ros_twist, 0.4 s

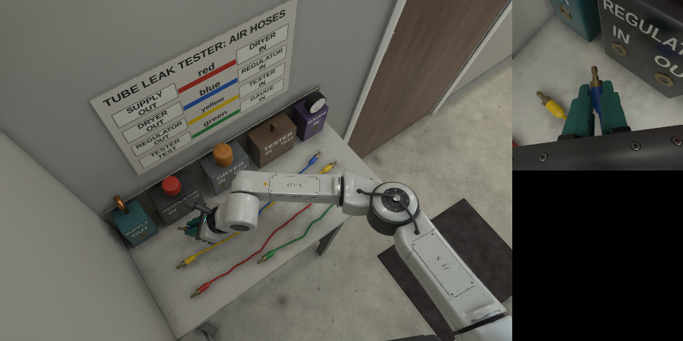R 986 296 59, 43 47 -77, 74 -67 0, 14. Camera 626 328 1041, 37 -25 -90, -58 -82 -1

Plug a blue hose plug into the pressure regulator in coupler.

twist: {linear: {x: 0.002, y: 0.018, z: 0.001}, angular: {x: -0.01, y: 0.00, z: -0.63}}
gripper: {position: 0.000}
